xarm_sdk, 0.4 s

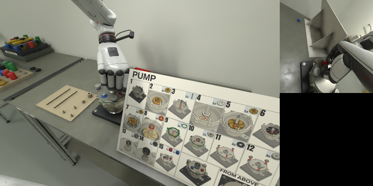R 534 -41 986, -12 8 -99, -82 -56 5, 5, tips 24 46 154, 25 84 157, 9 62 95, -14 59 84, -31 58 76. Camera 136 -216 1321, 76 17 -63, 18 -98 -5
arm.set_servo_cartesian([534.1, -41.4, 986.3, 176.9, 7.9, -56.0])
arm.set_gripper_position(34)
arm.move_thumb(24.3, 46.3, 154.2)
arm.move_index(25.3, 83.8, 156.5)
arm.move_middle(9.2, 62.2, 94.8)
arm.move_ring(-14.3, 59.0, 84.4)
arm.move_little(-30.5, 58.0, 76.4)

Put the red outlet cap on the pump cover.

arm.set_servo_cartesian([533.9, -41.7, 984.0, 176.9, 7.9, -56.0])
arm.set_gripper_position(2)
arm.move_thumb(24.4, 50.1, 153.9)
arm.move_index(25.3, 80.6, 155.4)
arm.move_middle(9.2, 62.7, 94.2)
arm.move_ring(-14.4, 59.2, 83.2)
arm.move_little(-29.9, 57.8, 76.6)
